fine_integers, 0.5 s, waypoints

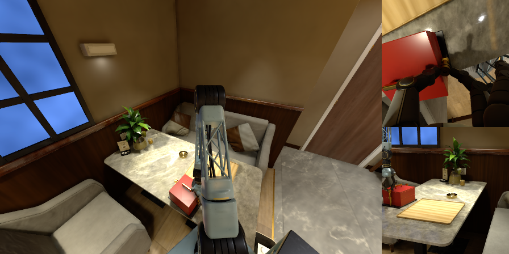R 382 -195 160, 0 0 -100, -100 3 0, 19, tips 0 -23 175, 30 115 165, 0 19 177, -30 115 165. Base. Camera 12 150 1090, 67 -50 -55, -60 -80 0
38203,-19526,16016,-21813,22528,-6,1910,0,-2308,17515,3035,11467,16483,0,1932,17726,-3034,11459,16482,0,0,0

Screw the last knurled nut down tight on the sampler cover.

38219,-19506,16087,-13551,28315,62,631,0,-2429,17519,3034,11363,16551,0,1887,17742,-3034,11353,16551,35,-5,-1
